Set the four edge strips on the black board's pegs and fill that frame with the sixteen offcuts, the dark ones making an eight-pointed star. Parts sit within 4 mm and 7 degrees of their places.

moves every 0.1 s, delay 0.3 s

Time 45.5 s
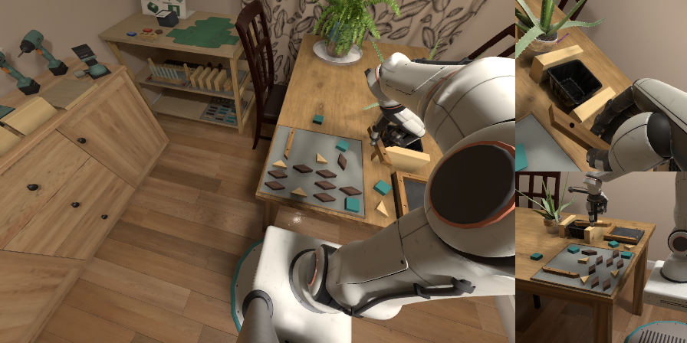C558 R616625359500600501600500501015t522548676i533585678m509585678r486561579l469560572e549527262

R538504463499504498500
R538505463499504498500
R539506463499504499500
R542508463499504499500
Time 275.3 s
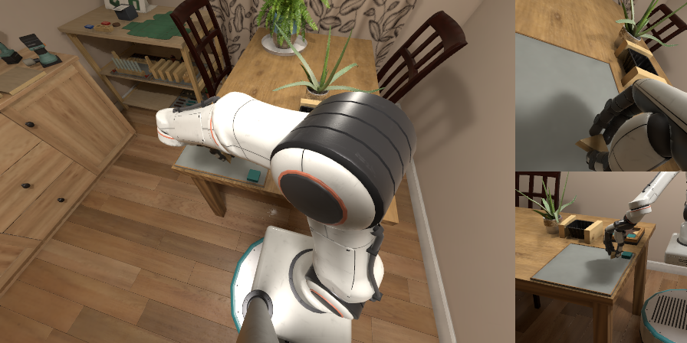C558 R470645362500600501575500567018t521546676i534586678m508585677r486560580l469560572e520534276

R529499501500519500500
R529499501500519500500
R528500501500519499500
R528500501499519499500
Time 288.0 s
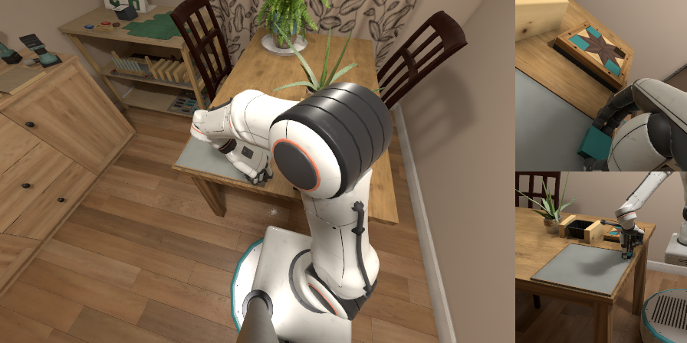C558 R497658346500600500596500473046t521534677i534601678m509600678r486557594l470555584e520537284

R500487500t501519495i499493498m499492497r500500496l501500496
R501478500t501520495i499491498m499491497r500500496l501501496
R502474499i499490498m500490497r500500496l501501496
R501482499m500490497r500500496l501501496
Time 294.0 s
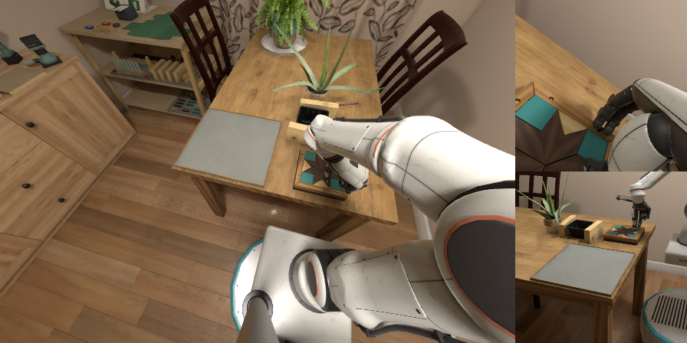C558 R579651333501600502597499474051t521532676i534604678m509604678r485561580l469559572e546527252

R500492499m500498500
R500481499
R499469501499499500500r500499502l500499502
R497462502t500498500i500503500m500502500r500497508l500499505
R493458503499500501500t500492500i500508500m500508500r500498505l500498505
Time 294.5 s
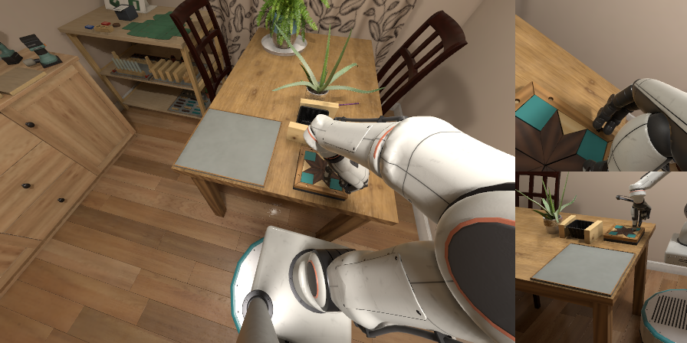C558 R579651333501600502597499474054t521530677i534604678m509606678r485561580l469559572e546527251

R488456505t500487500i500513500m500513500r501496506l502496505
R480460509498500501500t500487500i500513500m500513500r500497505l501497505
R473467512l501498504
R467481516r500500503
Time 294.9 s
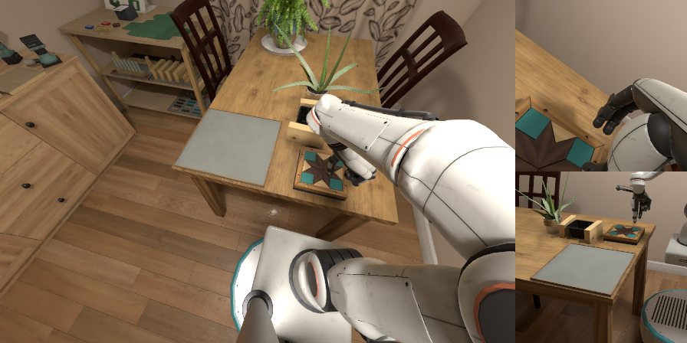C558 R578634334501600501597499475061t521526677i534608678m509608678r486559586l469558577e547527243

R465493517r500501502l501501502
R469500514500500501500r500501502
R478501510r500501502l500501502
R489500505
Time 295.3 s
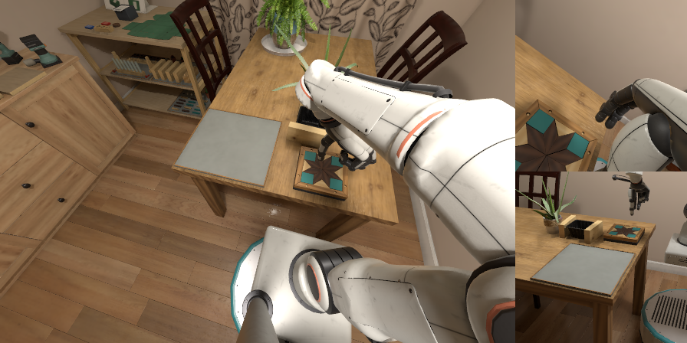C558 R567620339501600500597499475086t521513677i534620678m509620678r486556591l470554582e547527244

hold
R500500499
hold
hold
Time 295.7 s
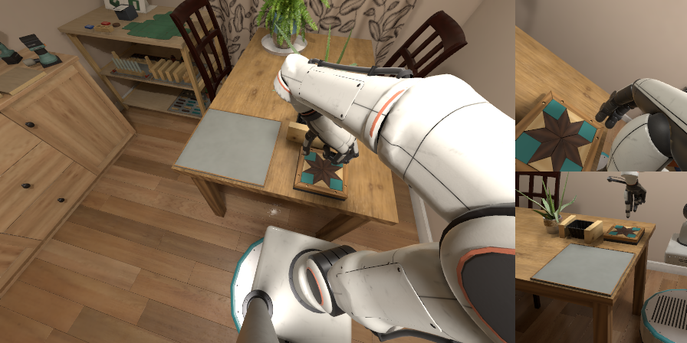C558 R557620343501600500597499474087t521512677i534620678m509620678r486557594l470555584e547527251

hold
hold
hold
hold
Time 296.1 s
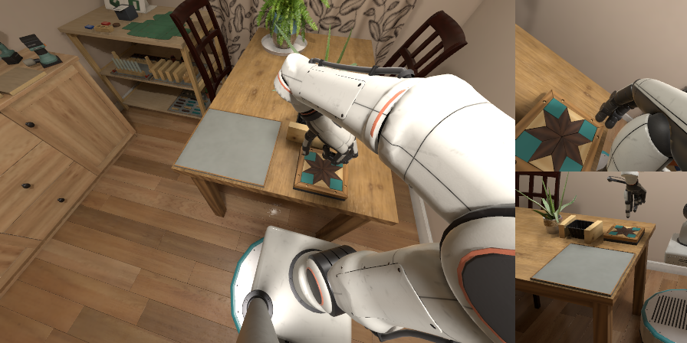C558 R556620343500600500597500475087t521512677i534620678m509620678r486557594l470556585e547527250

hold
hold
hold
hold
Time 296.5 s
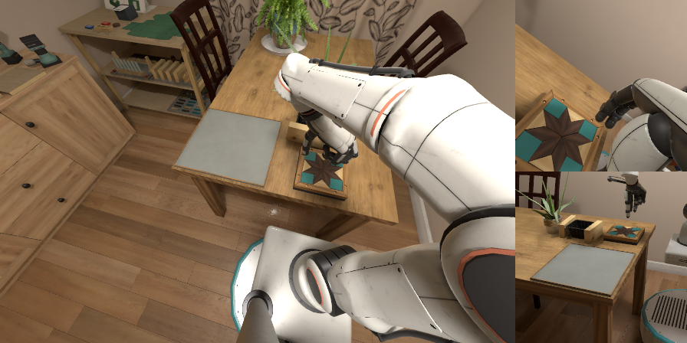C558 R556620343500600500597500475087t521512677i534620678m509620678r486557594l470556585e547527250

hold
hold
hold
hold
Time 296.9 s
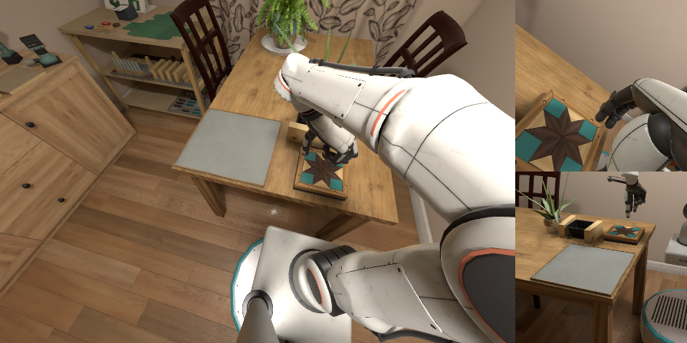C558 R556620343500600500597500475087t521512677i534620678m509620678r486557594l470556585e547527250

done
